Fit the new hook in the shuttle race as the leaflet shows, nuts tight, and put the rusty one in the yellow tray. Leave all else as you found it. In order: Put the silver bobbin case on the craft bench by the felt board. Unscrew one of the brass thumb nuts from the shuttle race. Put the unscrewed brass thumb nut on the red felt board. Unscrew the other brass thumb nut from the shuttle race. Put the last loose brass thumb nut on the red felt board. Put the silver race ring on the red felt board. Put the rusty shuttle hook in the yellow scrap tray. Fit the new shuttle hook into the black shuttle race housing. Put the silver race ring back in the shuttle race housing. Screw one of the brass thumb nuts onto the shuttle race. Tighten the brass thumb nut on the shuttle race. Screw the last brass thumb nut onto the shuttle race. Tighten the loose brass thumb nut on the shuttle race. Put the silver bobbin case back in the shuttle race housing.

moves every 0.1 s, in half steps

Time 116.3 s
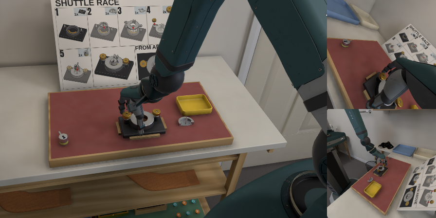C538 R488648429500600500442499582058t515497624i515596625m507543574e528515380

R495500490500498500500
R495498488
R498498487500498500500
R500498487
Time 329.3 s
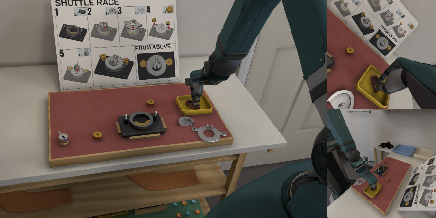C538 R536652464502600500479500598000t516539624i516554626m506544568e553522396

hold
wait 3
Rt500503499i501497499
Rt500501500i500499500
Rt500498500i500502500
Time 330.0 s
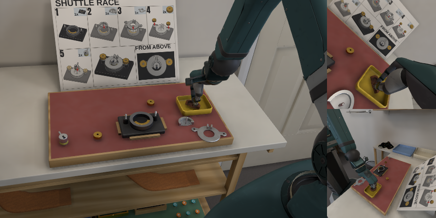C538 R536652464502600500479500598000t516539624i517555626m506544568e553522396

Rt500496500i499504500
Rt500491500i499509499m500500501
Rm500500502
Rt499495500i499506500m500500502
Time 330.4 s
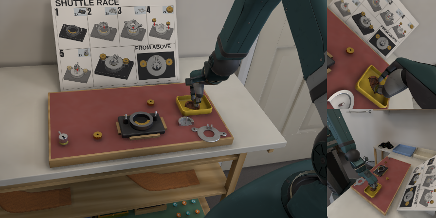C538 R536652464502600500479500598007t515531625i516563625m506544569e553522396

Rt500499500i500502500m500500502
R500496500m500500502
R500490500m500500502
R500484500m500500502
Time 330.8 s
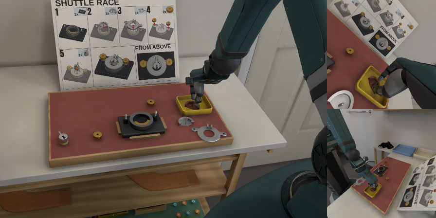C538 R536651464502600500479500598008t515531625i516564625m506543571e553521395

R500480500m500500502
R500480500m500500502
R500482500m500500502
R500486500
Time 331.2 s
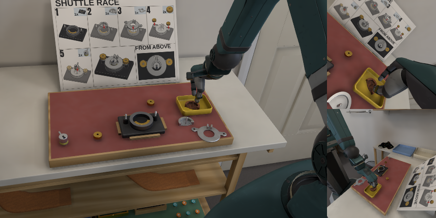C538 R536647464502600500479500598008t515531625i516564625m506543574e554518393

hold
hold
R500500500
hold
R498498493502496499500
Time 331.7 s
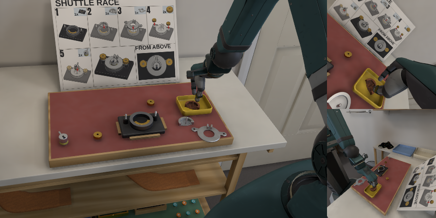C538 R536646464502600500479500598008t515531625i516564625m506543574e554518393

R492498477507490496500
R486498463510482493500
R482498453515478490500
R481498451515476490500
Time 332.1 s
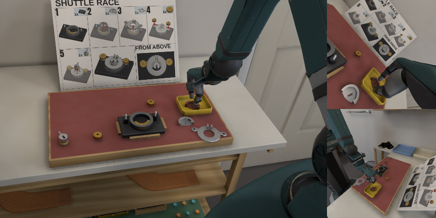C538 R534646457507599510466493594008t515531625i516564625m506543574e552515391

R482498453515478490500
R484500462513482491500
R486504469510484493500
R489508472510486493500
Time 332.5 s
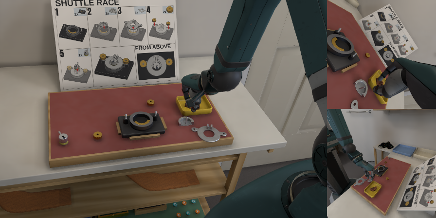C538 R531646450511597520454487588008t515531625i516564625m506543574e549514389

R487510471510486493500
R487510471512484493500
R489510472512484493500
R492508479508488494500
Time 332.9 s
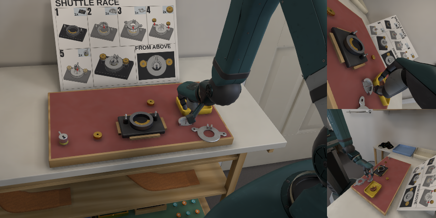C538 R529648445513595528445483582008t515531625i516564625m506543574e547516390

R495504488503494497500
hold
R500500500
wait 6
R500506500
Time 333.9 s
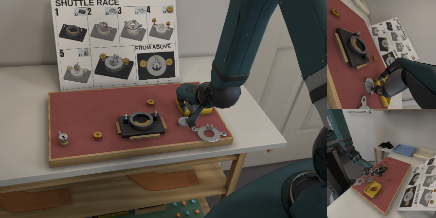C538 R529648444514594530443483580008t515531625i516564625m506543574e546516390

R500514500
R500518500
R500520500
R502518501
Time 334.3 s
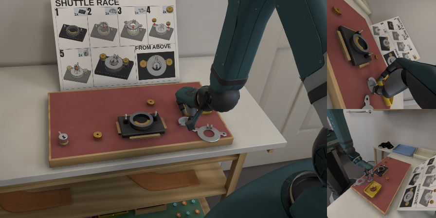C538 R529651444514594530443483580008t515531625i516564625m506543574e546519392

R502516501
R500510500
hold
hold
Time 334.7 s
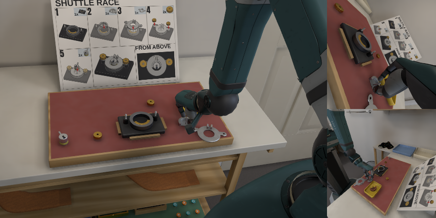C538 R529654444514594530443483580008t515531625i516564625m506543574e545521393

hold
Rt500506500i500496500
hold
Ri500496500
Rt499505500i500495500
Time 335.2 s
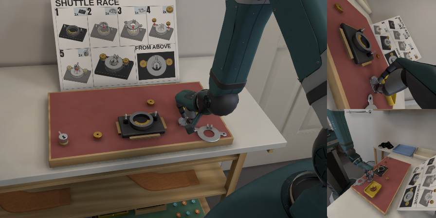C538 R529654444514594530443483580001t516536625i516560625m506543574e545521393

Rt499505500
Rt500505500i501495500
Rt500505500i500495500
Rt500503499i500498499
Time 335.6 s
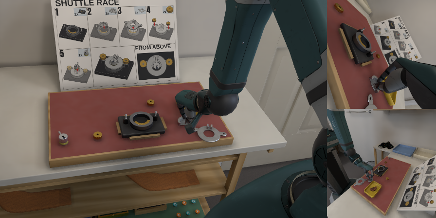C538 R529654444514594530443483580000t515540625i516556626m506543574e545521393

Rt501507498i501495498m500500499
Rt501509496i501492496m500500497
hold
Rm500500497
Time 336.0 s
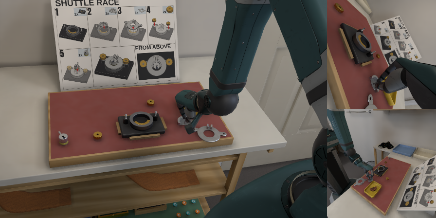C538 R529654444514594530443483580000t515541624i516555625m506544572e545521393

Ri501492498m500500497
Rm500500497
Rt501507498i501494498m500500497
Rt501504499i501496498m500500497
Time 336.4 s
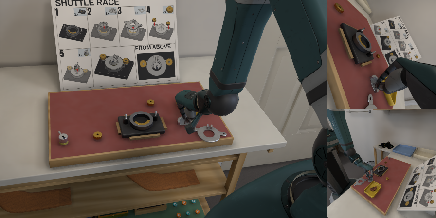C538 R529654444514594530443483580000t515541624i516555626m506544569e545521393

hold
Ri501496499m500500499
hold
hold
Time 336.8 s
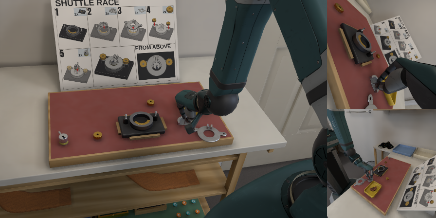C538 R529654444514594530443483580000t515541624i517556625m506544567e545521393

R501500502496506505500
R501498502491512510500
R501498502488516513500
R501498502488516513500m500500501
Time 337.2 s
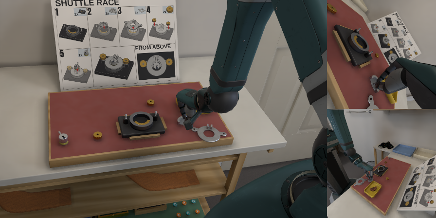C538 R529654444511596524450484585000t515541624i517556626m506544567e546520393

R503500503488516511500
R503500503489514509500
R501500502494510507500
hold
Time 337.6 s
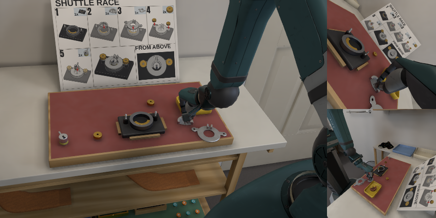C538 R529654444506598517459487590000t515541624i517556626m506544568e547519392

hold
hold
hold
hold
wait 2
